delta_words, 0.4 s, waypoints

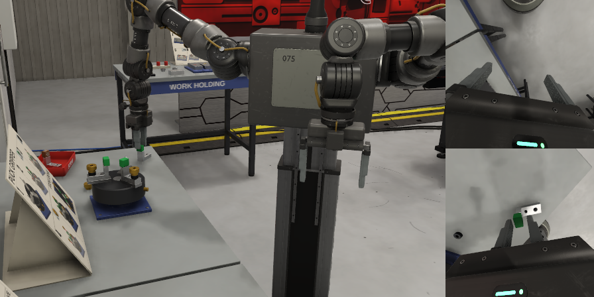R -301 584 1727, 0 100 0, 40 0 92, 30. L 233 395 952, 0 100 0, 97 0 -25, 110. Base. Camera 651, 0 33 94, 100 -1 0

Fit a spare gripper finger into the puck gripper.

R down 16 near 1 ccw 1 L right 0 B500500500
